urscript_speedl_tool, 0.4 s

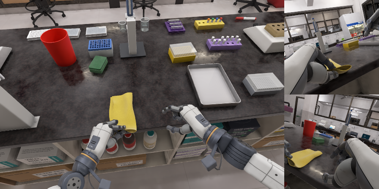R 88 483 257, -62 71 32, -26 -58 78, 26, tips 15 18 124, 15 75 125, 6 43 74, -10 40 66, -22 39 60. L -72 534 244, 54 63 56, -4 68 -73, 0, tips 15 -38 126, 16 -53 126, 6 -43 74, -10 -40 66, -22 -39 60. Camera 564, 0 80 60, 100 0 0

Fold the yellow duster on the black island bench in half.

speedl(in_tool([0.000, 0.000, 0.000, 0.00, 0.00, 0.00]), a=5) # right
rq_move(186) # right
set_thumb([0.000, 0.000, 0.000]) # right
set_index([0.000, 0.000, 0.000]) # right
set_middle([0.000, 0.000, 0.000]) # right
set_ring([0.000, 0.000, 0.000]) # right
set_little([0.000, 0.000, 0.000]) # right
speedl(in_tool([0.003, -0.083, -0.017, -0.20, 0.02, -0.10]), a=5) # left
rq_move(255) # left
set_thumb([0.005, -0.030, -0.013]) # left
set_index([0.006, 0.031, -0.014]) # left
set_middle([0.000, 0.001, -0.007]) # left
set_ring([0.000, 0.000, -0.007]) # left
set_little([0.002, -0.002, -0.005]) # left
